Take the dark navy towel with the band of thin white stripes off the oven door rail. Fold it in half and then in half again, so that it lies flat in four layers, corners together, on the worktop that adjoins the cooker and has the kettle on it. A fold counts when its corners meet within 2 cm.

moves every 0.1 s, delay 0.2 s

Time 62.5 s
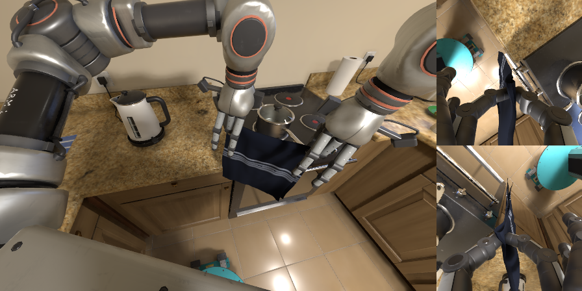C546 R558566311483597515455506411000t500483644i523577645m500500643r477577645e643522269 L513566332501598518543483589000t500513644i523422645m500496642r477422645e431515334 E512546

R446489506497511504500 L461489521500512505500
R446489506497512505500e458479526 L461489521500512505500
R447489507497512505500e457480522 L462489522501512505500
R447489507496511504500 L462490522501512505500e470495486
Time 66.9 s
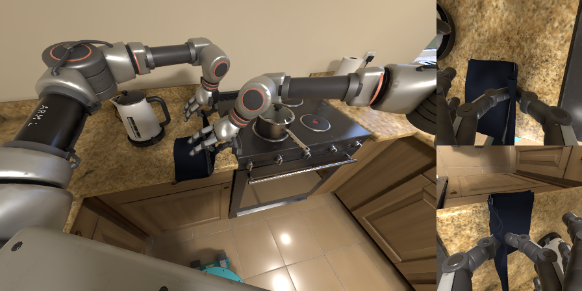C546 R499594337452588508415456471000t500483644i523577645m500500643r477577645e603529306 L486594387475595518594520527000t500513644i523422645m500496643r477422645e425531339 E512546

R530535507 L530535507500500502500
R527531506499499502500t500512495 L527531506500500502500
R524526505 L523526505
R520522504500500501500 L520522504501500501500
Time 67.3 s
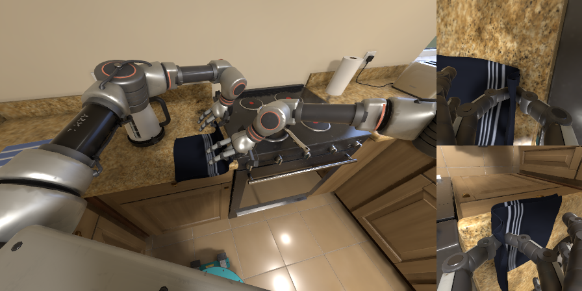C546 R510609340449586507417453470000t500483644i523577645m500500643r477577645e614542303 L498609390472594517593523528000t500513644i523422645m500496643r477422645e442541342 E512546

R517518504 L517518504
R514514503 L514514503
R510510502500500500500 L510509502500500500500
R506506501 L506506501
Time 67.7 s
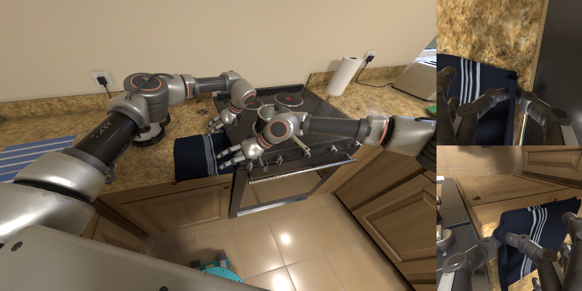C546 R520620343448585506418452470000t500483644i523577645m500500643r477577645e621551300 L508620392470594517593525528000t500513644i523422645m500496643r477422645e455548341 E512546

hold
hold
hold
hold
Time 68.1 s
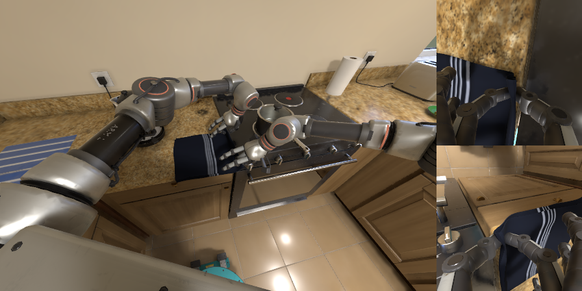C546 R523622343448585506418451470000t500483644i523577645m500500643r477577645e623553298 L511622393470594517593525528000t500513644i523422645m500496643r477422645e459550341 E512546

hold
Lt500492496i500493497m500507497r500494497
R500500500500500501500 Lt500503499i500486493m500493501r500486492
Lt500510501i500482489m500483504r500478486
Lt500511501m500481504r500483489
Li500488491m500487502r500488491
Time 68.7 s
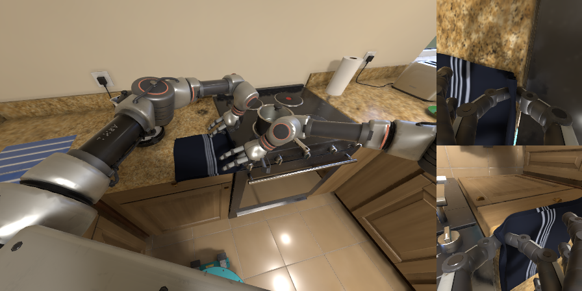C546 R523622343447585506418451470000t500483644i523577645m500500643r477577645e623553298 L511622393470594517593525528000t500513644i523416642m500495643r477417642e459550341 E512546

hold
Lt500502500i500494496m500499500
hold
L500499500
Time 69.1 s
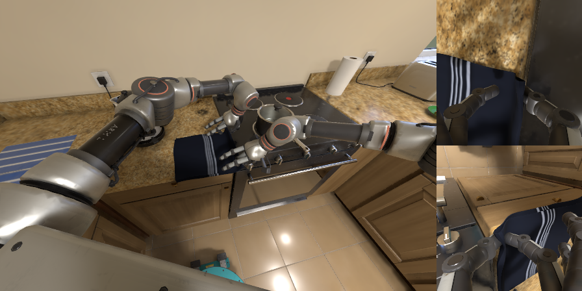C546 R523622343447585506418451470000t500483644i523577645m500500643r477577645e623553298 L511622393470594517593525528028t500523645i523400631m500478646r477399630e459550341 E512546

L500498500
L500495500i500498498
L500491499i500498498
L499485497500498500500
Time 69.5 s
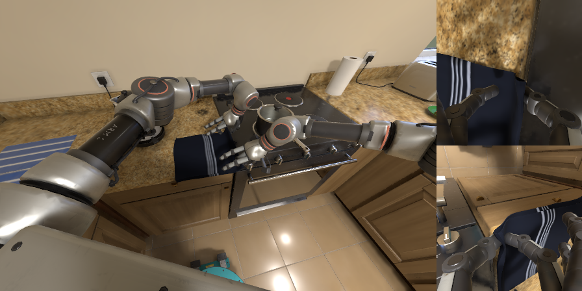C546 R523622343447585506418451470000t500483644i523577645m500500643r477577645e623553298 L511621393470594517593525528028t500524645i523399631m500478646r477398629e459550341 E512546

L496480494500495499500
L489477488500489496500
L481476482499483494500
L472478476498476493500
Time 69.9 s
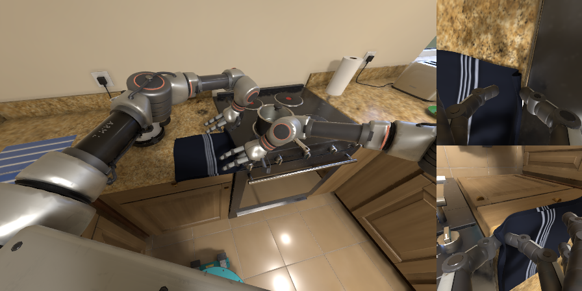C546 R523622343447585506418451470000t500483644i523577645m500500643r477577645e623553298 L510615391470594516592524532028t500524645i523399631m500478646r477398629e456546341 E512546

L466479472498471491500e449487501
L463481469498468491500
L462483468498467491500
L463488469499467492500
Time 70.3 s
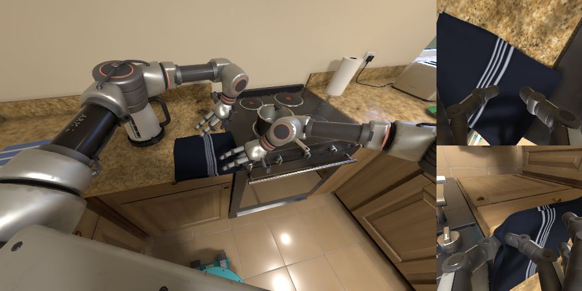C546 R523622343447585506418451470000t500483644i523577645m500500643r477577645e623553298 L499605381477597507578514561028t500524645i523399631m500478646r477398629e438540342 E512546

L465493470500466494500
L467498470500466496500
L469502470501466497500
L470504471501465497500
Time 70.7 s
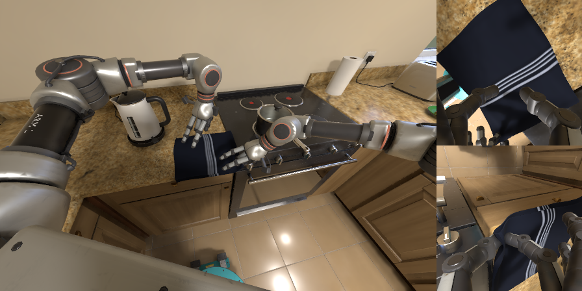C546 R523622343447585506418451470000t500483644i523577645m500500643r477577645e623553298 L486600369487599499547507588028t500524645i523399631m500478646r477398629e413538338 E512546

L470505471501465498500
L469505471501466498500e462500479
L470505472501466498500
L470505472501465498500
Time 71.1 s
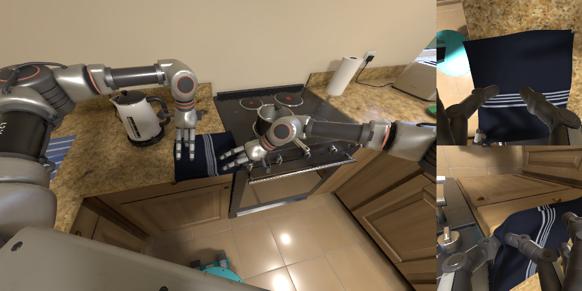C546 R523622343447585506418451470000t500483644i523577645m500500643r477577645e623553298 L471601354494600498490502599028t500524645i523399631m500478646r477398629e395540330 E512546

L471505472501466497500
L475507474500468494500
L479509476499470490500
L484512479498472485500
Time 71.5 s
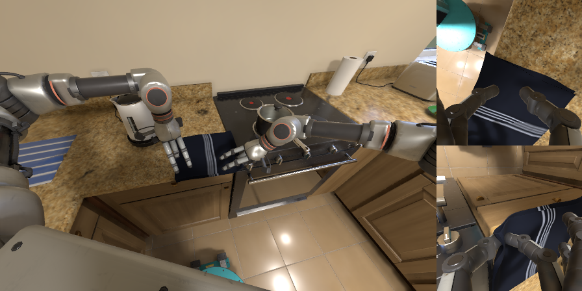C546 R523622343447584506418451470000t500483644i523577645m500500643r477577645e623553298 L458603342499600499442500581028t500524645i523399631m500478646r477398629e378541319 E512546

L489514482498474481500
L491516483498475478500
L493517484499475476500
L494517484499476476500
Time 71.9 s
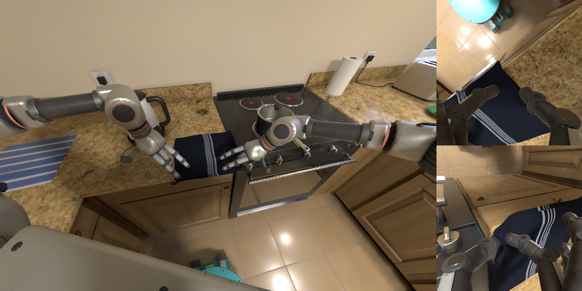C546 R523622343447585506418451470000t500483644i523577645m500500643r477577645e623553298 L451608332521598502415517549028t500524645i523399631m500478646r477398629e362549301 E512546

R500500500 L494517484499477476500
L495517485499478477500
L496515487500480480500
L496512490500485484500e494502460
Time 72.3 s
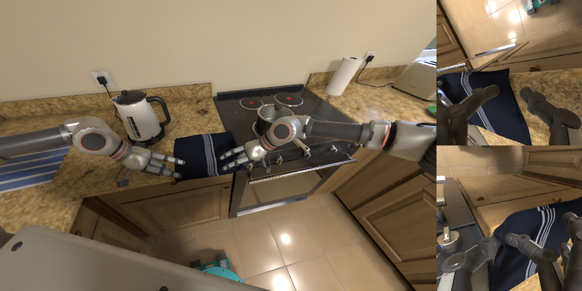C546 R523622343447585506418451470000t500483644i523577645m500500644r477577645e623553298 L450614326548587511413545520028t500524645i523399631m500478646r477398629e350555274 E512546

L497508493500490489500e497503473
L499504497500495494500
L500502499
hold
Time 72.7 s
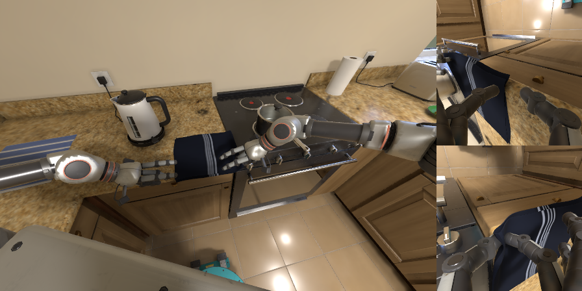C546 R523621343447585506418451470000t500483644i523577645m500500644r477577645e623553298 L448619321565571527427568496028t500524645i523399631m500478646r477398629e347556257 E512546

hold
hold
L504504501t500503500m500497500
L509509503t500509500m500491500
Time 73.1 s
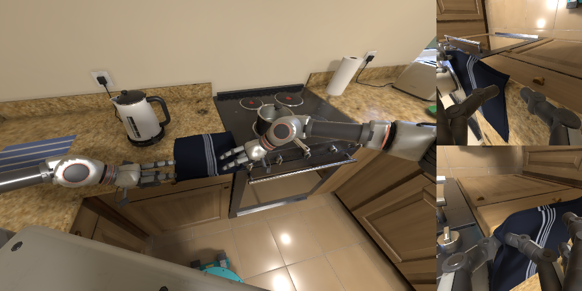C546 R523622343447585506418451470000t500483644i523577645m500500643r477577645e623553298 L448620321566570528428570496028t500524645i523399631m500478646r477398629e346556256 E512546

L515514505
L519517507
L521515508
L521511509
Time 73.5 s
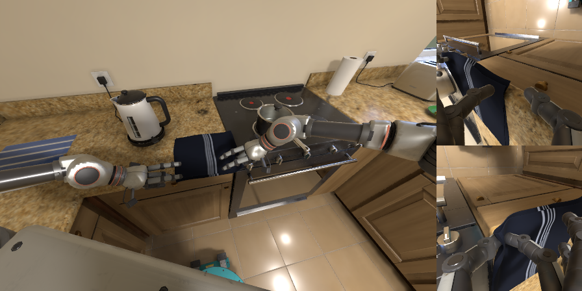C546 R523622343447585506418451470000t500483644i523577645m500500644r477577645e623553298 L453625323566570528428570496042t500531645i523399631m500471647r477398629e347556263 E512546

L521507510
L521503510t500497500i500498498m500503500
L518499508t500495500m500505500
L513496505
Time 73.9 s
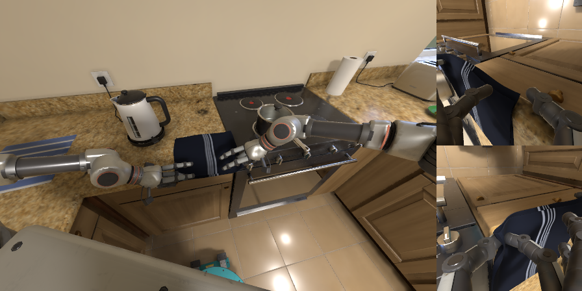C546 R523622343447585506418451470000t500483644i523577645m500500644r477577645e623553298 L462629327566570528428570496046t500533645i523399631m500469647r477398629e351558280 E512546

L507493502t500495500m500505500
L502491501t500495500m500505500
L499492500t500495500m500505500
L497493500t500495500m500505500
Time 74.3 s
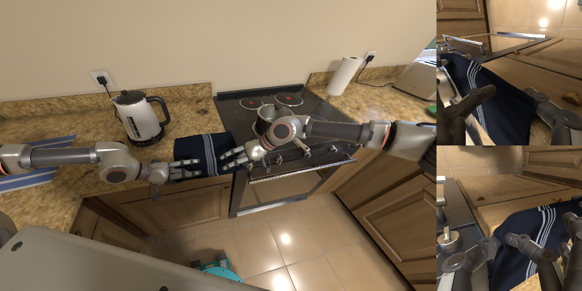C546 R523622343447585506418451470000t500483644i523577645m500500644r477577645e623553298 L467627329566570528428570496035t500527645i523400632m500475646r477398629e355558288 E512546

L497496500t500495500m500505500
L497499500t500495500m500505500
L497500501t500495500m500505500
L497501501t500495500m500505500
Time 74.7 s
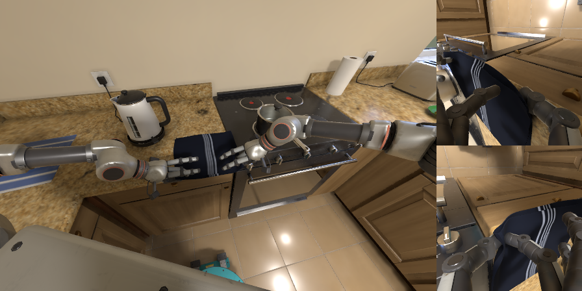C546 R523622343447585506418451470000t500483644i523577645m500500644r477577645e623553298 L466625329566570528428570496024t500522645i523400632m500481646r477398629e354557286 E512546

L497502500t500495500m500505500
L497501500t500495500m500505500
L497501501t500495500m500505500
L497501501t500495500m500505500
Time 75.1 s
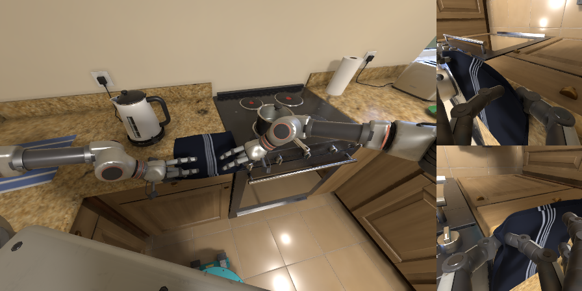C546 R523622343447585506418451470000t500483644i523577645m500500643r477577645e623553298 L465625329566570528428570496012t500516645i523400632m500487647r477398629e353557284 E512546

L497501500t500495500m500505500
L498501500t500495500m500505500
Lt500495500m500505500
Lt500495500m500506500
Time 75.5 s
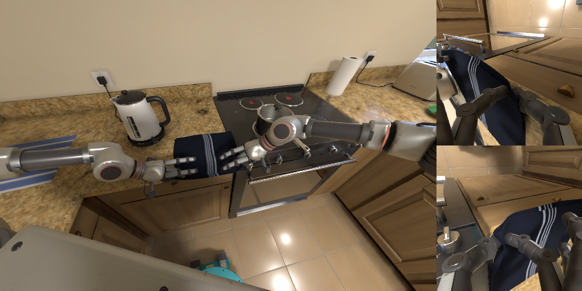C546 R523622343447585506418451470000t500483644i523577645m500500643r477577645e623553298 L464625329566570528428570496002t500511645i523400632m500492647r477398629e353557283 E512546

Lt500494500m500507499
Lt500497499m500504498
Lt500491496i500498498m500514494r500502502
Lt500485493i500502501m500522489r500505504
Lt500481491i500505504m500528485r500506505
Li500506505r500506505
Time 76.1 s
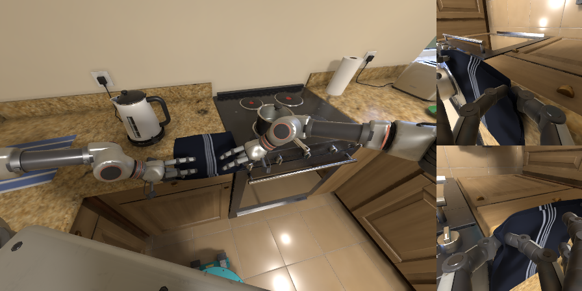C546 R523622343447585506418451470000t500483644i523577645m500500643r477577645e623553298 L463625329566570528428570496000t500510646i523400632m500492648r477398630e353557283 E512546

Li500505503r500506505
Li500503502r500507505
Li500502502r500507504
Li500506503r500507504
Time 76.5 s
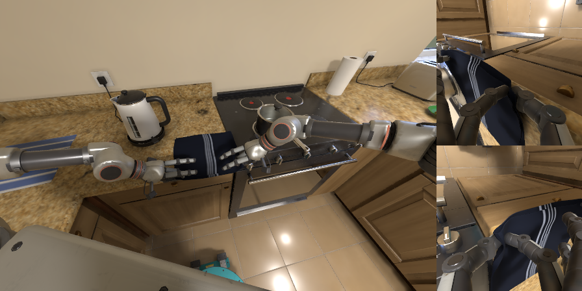C546 R523622343447585506418451470000t500483644i523577645m500500643r477577645e623553298 L463625329566570528428570496000t500510646i523409639m500493648r477406636e353557283 E512546

Li500504502r500507504
L500497500i500501500r500507504
L500494499r500507504
L500491499r500507503
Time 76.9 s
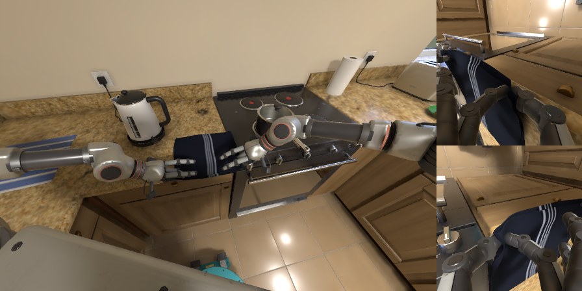C546 R523622343447585506418451470000t500483644i523577645m500500643r477577645e623553298 L463625329566570528428570496000t500510646i523417644m500493648r477414641e353557283 E512546

L500490499t500482491i500495497m500527485
L500492500t500488493i500489493m500519489r500496498
L501496500t500499497i500484488m500504496r500483491
L501498500t500507498i500488491m500492498r500482489
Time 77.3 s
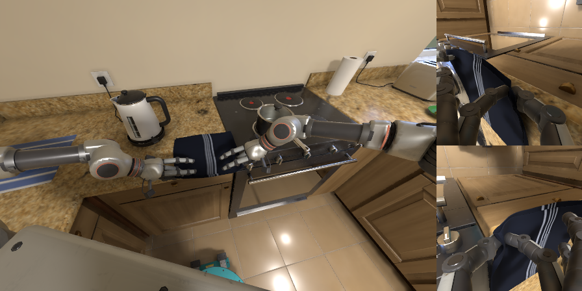C546 R523622343447585506418451470000t500483644i523577645m500500643r477577645e623553298 L463622329566570528428569496000t500510646i523416643m500493648r477422645e352557282 E512546

L500499501t500508499m500491499r500486490
L499500503t500509500i500496497m500490500
L499501505t500505501i500495496m500495501r500495496
L499501506t500502500m500499500
